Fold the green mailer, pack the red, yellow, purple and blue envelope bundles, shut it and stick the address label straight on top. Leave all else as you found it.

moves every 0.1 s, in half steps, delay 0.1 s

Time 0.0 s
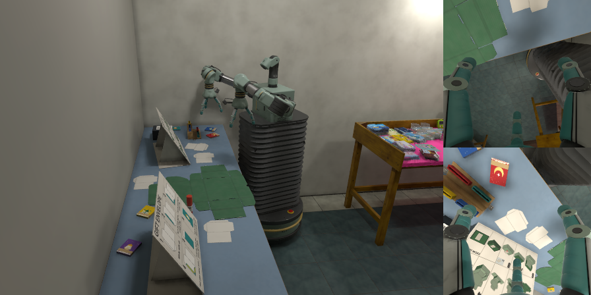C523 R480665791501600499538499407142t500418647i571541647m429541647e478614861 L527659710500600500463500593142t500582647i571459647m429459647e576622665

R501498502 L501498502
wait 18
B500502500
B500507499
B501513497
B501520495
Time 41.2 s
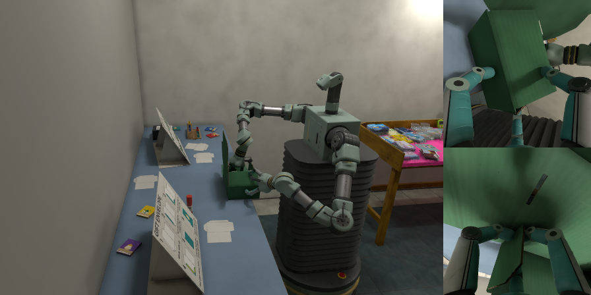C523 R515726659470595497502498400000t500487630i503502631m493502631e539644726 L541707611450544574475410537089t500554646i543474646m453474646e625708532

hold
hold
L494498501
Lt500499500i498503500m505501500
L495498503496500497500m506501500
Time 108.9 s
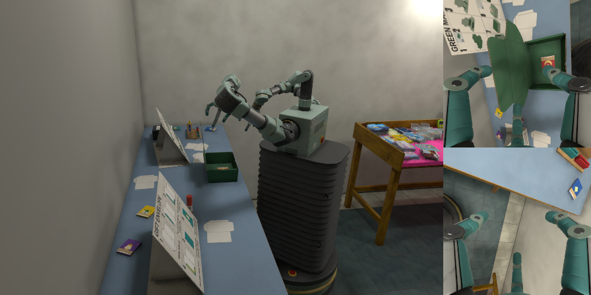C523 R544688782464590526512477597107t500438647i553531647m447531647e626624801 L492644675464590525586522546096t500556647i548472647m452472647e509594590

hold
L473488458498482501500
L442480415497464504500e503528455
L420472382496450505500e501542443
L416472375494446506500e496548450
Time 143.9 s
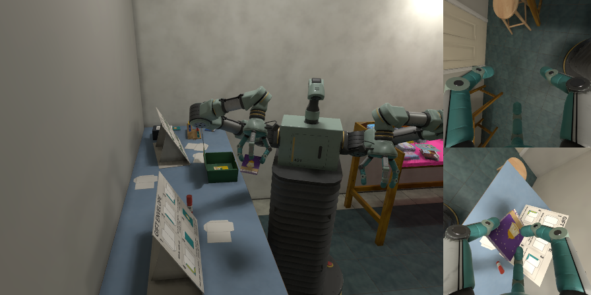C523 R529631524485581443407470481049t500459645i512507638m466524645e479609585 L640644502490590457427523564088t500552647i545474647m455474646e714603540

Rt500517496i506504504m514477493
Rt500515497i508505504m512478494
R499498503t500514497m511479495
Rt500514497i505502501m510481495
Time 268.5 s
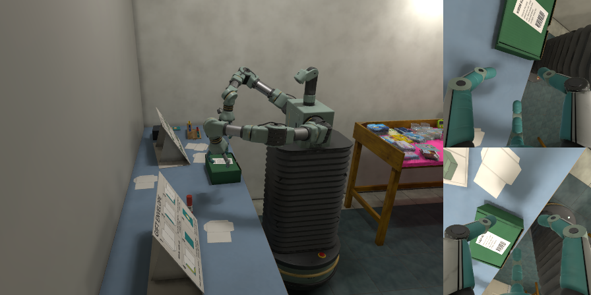C523 R507680716491600500599509510080t500452647i542524646m458524647e538604780 L502679622519588543546454576080t500548647i542476647m458476647e560629579

hold
hold
hold
hold
hold
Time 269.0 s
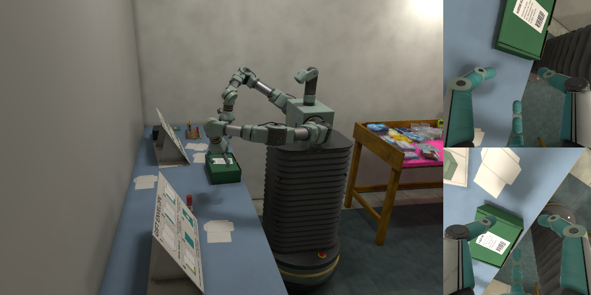C523 R507680716491600500599509510080t500452647i542524646m458524647e538604780 L502679622519588543546454576080t500548647i542476647m458476647e560629579

done
